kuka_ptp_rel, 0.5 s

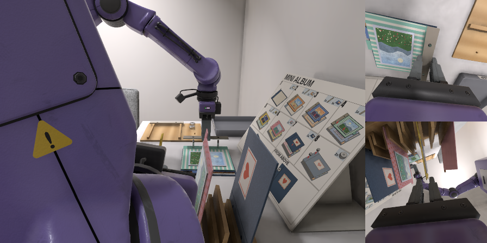R joints 149 31 -34 118 -156 94 1, 374 -301 187, 21 92 -33, -95 28 17, 18. L joints 113 -5 13 63 4 -60 16, 614 135 59, 0 0 -100, 30 95 0, 23. Torso joints 755. Base. Camera 342 -581 348, 25 92 -30, 97 -26 0

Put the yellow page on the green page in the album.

R: PTP_REL {A1 -1.31, A2 0.55, A3 0.78, A4 -0.29, A5 0.64, A6 -0.75, A7 -0.43}
L: PTP_REL {A1 -0.10, A2 0.00, A3 0.00, A4 -0.16, A5 0.03, A6 -0.10, A7 0.01}
L: GRIP(0.0)
